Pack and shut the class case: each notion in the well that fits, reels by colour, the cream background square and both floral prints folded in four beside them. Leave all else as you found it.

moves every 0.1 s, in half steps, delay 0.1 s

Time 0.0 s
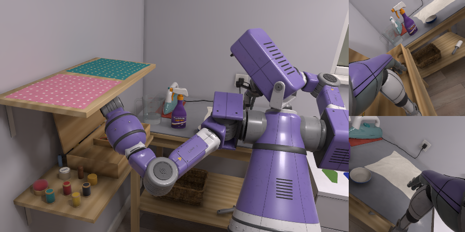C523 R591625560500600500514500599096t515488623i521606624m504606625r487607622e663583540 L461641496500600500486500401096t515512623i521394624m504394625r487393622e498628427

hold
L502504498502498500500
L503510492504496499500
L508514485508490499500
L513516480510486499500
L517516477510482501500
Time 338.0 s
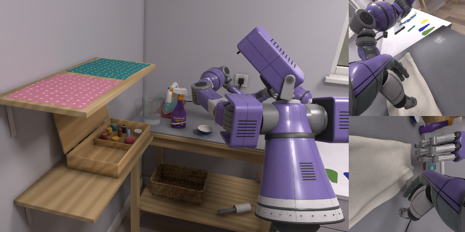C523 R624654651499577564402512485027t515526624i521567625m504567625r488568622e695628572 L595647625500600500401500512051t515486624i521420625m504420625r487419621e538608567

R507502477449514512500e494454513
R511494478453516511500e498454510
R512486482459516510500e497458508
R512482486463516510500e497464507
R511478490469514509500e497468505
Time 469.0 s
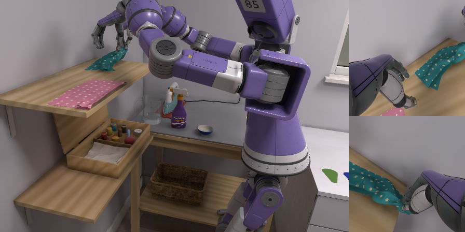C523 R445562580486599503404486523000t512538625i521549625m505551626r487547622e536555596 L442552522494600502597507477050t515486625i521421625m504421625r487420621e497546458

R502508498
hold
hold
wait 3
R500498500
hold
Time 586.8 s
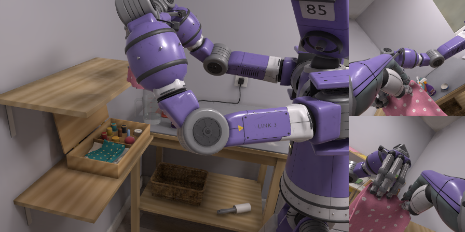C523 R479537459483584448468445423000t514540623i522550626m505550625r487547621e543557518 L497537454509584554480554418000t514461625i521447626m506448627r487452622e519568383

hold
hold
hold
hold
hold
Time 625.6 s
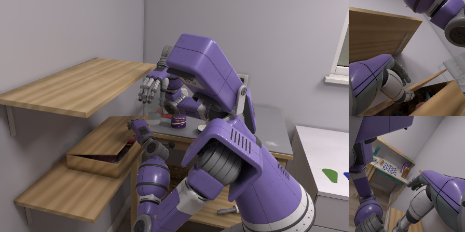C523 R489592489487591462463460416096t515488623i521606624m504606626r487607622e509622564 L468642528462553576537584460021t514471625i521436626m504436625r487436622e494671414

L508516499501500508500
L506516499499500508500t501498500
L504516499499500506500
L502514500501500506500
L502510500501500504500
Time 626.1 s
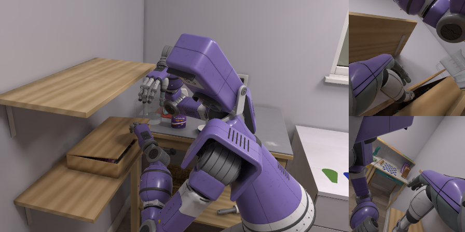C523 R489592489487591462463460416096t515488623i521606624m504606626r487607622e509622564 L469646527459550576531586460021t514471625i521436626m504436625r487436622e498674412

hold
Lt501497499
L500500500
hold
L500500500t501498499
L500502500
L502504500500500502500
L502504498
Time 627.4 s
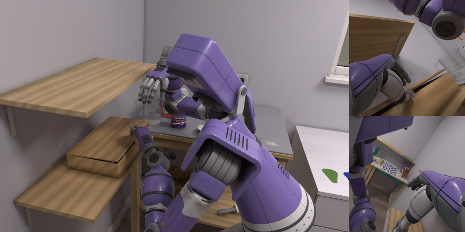C523 R489592489487591462463460416096t515488623i521606624m504606626r487607622e509622564 L470649527457548577527588461020t516470624i521436626m504436625r487436622e502676411

L500506500502500502500
L502506500
L502506500500500502500t500498500
L500506500501500504500
L500506500
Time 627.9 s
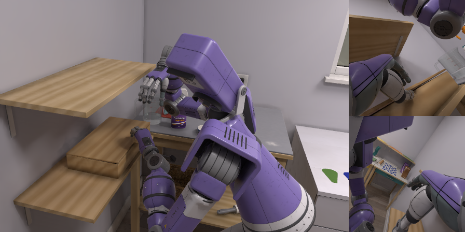C523 R489592489487591462463460416096t515488623i521606624m504606626r487607622e509622564 L470651527456546577525589462020t515471624i521436626m504436625r487436622e504677411

L500508500500500502500t500498500
L500508500500500502500
L500506500
L502506498500500502500t499501500
hold
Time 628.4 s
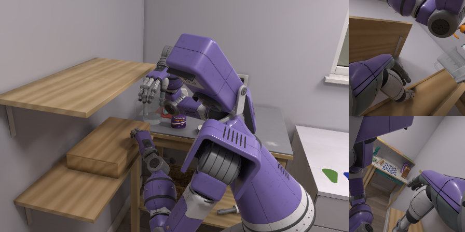C523 R489592489487591462463460416096t515488623i521606624m504606626r487607622e509622564 L470652527455544577523590462018t516469625i521436626m504436625r487436622e506678411

L500502500
Lt500501500
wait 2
L504500497t500505500i500495500m500495500r500495500
L505500495t500510500i500489500m500489500r500490500
L509500493t500515500i500484500m500485500r500486500
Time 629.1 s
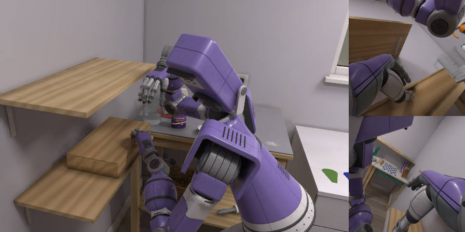C523 R489592489487591462463460416096t515488623i521606624m504606626r487607622e509622564 L470653527455544577523590462022t515472625i521435626m504435625r487435622e507679410

L513500490t500517500i500483500m500483500r500482500
L516500487t500518500i500483500m500483500r500482500
L518500485t500519500i500483500m500482500r500482500
L518500485t501517500i500485500m500482500r500483499
L518496487t501516498i500485498m500484500r500484499e506500485
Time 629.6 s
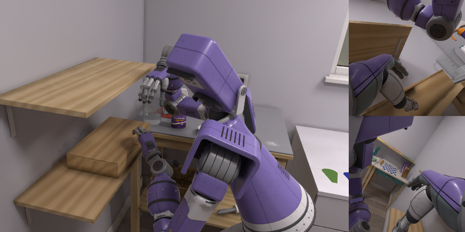C523 R489592489487591462463460416096t515488623i521606624m504606626r487607622e509622565 L474653524455544577523590462072t515497625i521409626m504409625r487409622e510680407

L518494487e502500486
L516492487
L516492487
L517488489
L515488492
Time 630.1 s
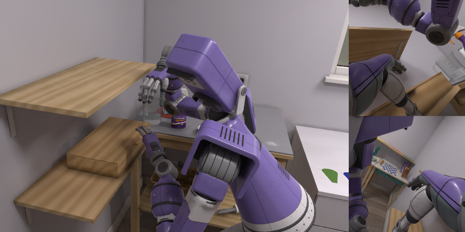C523 R489592489487591462463460416096t515488623i521606624m504606626r487607622e509622564 L478651520454544577523590462096t515512623i521394624m504393625r487393621e511680404

L511490494
L507492495
hold
L502498498
hold
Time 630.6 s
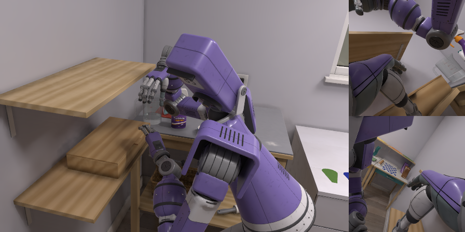C523 R489592489487591462463460416096t515488623i521606624m504606626r487607622e509622564 L481649519455544577523590462096t515512623i521394624m504393625r487393621e512680403

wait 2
B496500500
B484500500
B469500500
B455500500
B446500500
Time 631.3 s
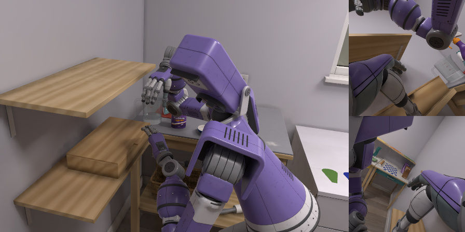C523 R494592487488591461463460416096t515488623i521606624m504606626r487607622e515622563 L486649517455544577523590462096t515512623i521394624m504393625r487393621e518680402

B443500500
B447500500
B456500500
B470500500
B487500500
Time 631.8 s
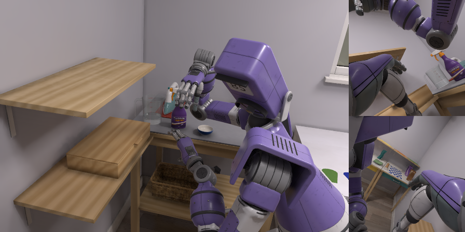C523 R522592480487591462463460416096t515488623i521606624m504606626r487607622e541622557 L514648510454544577522590462096t515512623i521394624m504393625r487393621e544680395

R492502503
hold
hold
hold
hold
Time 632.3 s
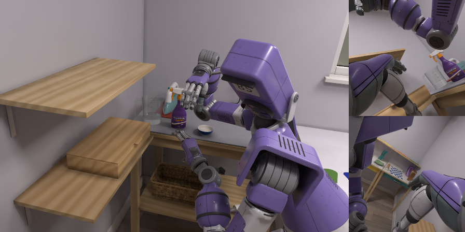C523 R524592480487591462463460416096t515488623i521606624m504606626r487607622e544622556 L517649510455544577523590462096t515512623i521394624m504393625r487393621e547680394

hold
hold
hold
hold
hold
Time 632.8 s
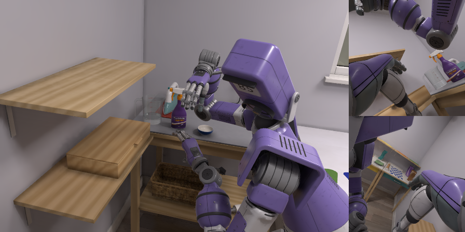C523 R525592480487591462463460416096t515488623i521606624m504606626r487607622e544622556 L517649510455544577523590462096t515512623i521394624m504393625r487393621e547680394

hold
hold
hold
hold
hold
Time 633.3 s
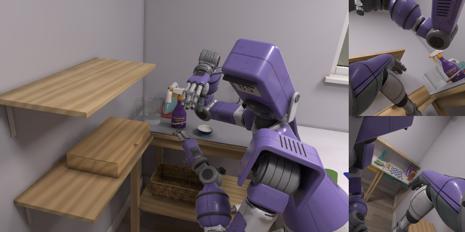C523 R525592480487591462463460416096t515488623i521606624m504606626r487607622e545622556 L517649510455544577523590462096t515512623i521394624m504393625r487393621e547680394

hold
hold
hold
hold
hold
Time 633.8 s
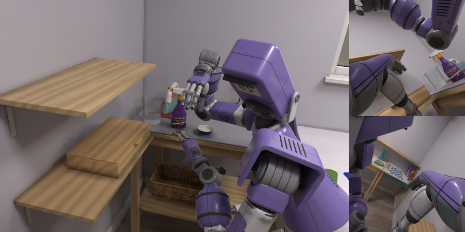C523 R525592480487591462463460416096t515488623i521606624m504606626r487607622e545622556 L517649510455544577523590462096t515512623i521394624m504393625r487393621e547680394

done
